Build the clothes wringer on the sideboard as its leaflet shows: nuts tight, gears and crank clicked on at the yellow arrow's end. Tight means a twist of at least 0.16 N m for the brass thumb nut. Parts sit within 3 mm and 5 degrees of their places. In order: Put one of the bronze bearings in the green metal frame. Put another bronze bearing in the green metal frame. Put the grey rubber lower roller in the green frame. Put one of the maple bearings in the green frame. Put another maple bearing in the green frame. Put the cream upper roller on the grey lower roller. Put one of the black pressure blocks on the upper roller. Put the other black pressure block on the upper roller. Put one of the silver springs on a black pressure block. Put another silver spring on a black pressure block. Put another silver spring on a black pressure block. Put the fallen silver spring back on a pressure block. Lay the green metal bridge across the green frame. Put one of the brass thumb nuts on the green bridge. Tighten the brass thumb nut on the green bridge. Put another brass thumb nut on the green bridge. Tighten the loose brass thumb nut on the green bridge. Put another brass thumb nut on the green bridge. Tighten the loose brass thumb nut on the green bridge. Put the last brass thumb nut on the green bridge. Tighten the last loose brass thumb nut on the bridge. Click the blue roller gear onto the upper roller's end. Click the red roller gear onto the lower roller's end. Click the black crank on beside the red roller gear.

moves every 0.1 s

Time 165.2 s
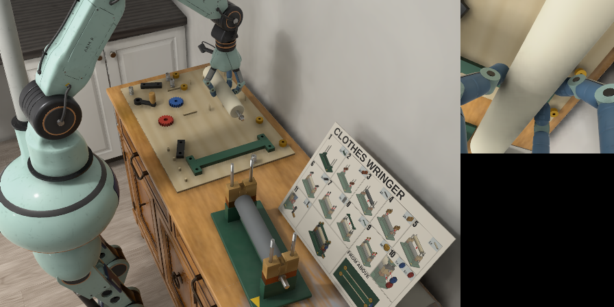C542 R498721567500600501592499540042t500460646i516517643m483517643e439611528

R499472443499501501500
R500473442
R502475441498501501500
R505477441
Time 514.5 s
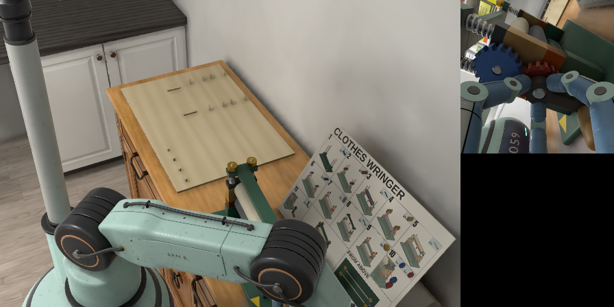C542 R533744408465503594494600495022t500484645i516510645m483512645e523663367

Rt498519489
Rt498519490
R501500497t498519490
R502500497t498519490
R502499497t498519489
Rt498519489i467488477m536481471
Rt498519490
Rt498518490
Rt499514493i475488485m529485481
R501500498t500505498i490497496m511494495
R500500499t500499500i501500500m499500500
Rt500497500i502502500m498501500
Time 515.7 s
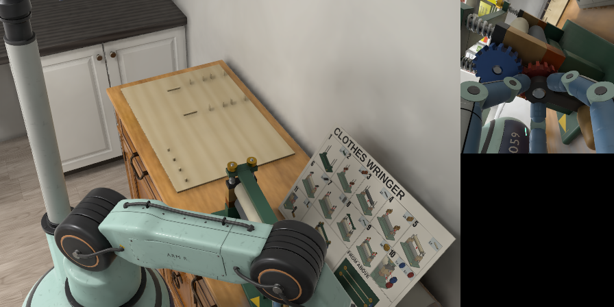C542 R533744408465503594495600495024t500483646i517511646m481512646e523663367

R501499498t500495500i504503500m496502500
R503499493t500489500i508505500m492504500
R505500487t500490501i508504500m492504500
R508500478i505502501m496501501
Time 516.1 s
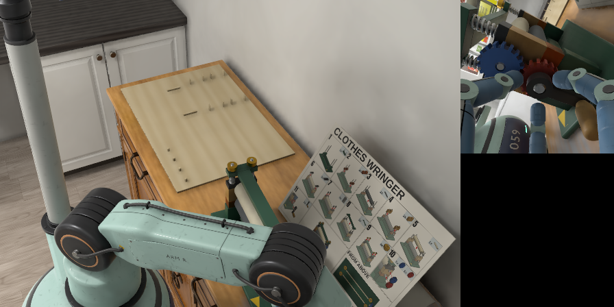C542 R535744404465503594495600495041t500473646i524515646m474516646e522664365

R511497471499500499500t500493501i506502501m496502501
R511489471493500497500t500492500i506503500m495502500
R509480476487500495500m496502500
R507471480480500493500t500485500i513508500m487507500
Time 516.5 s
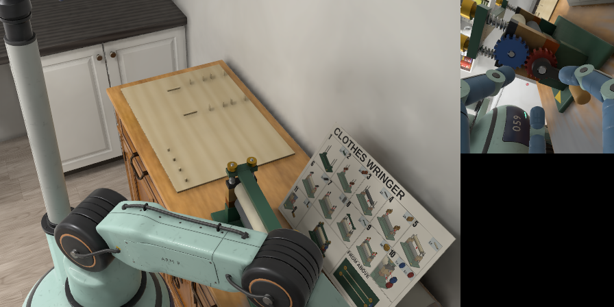C542 R539739393466514593499599485055t500465646i530518646m470518647e519659360

R506466483476500491500t500495500i505503500m495503500
R504472489480499492500t500486500i513507500m487507500
R503482493487499495500t500490500i510505500
R502491497494500498500m492505500
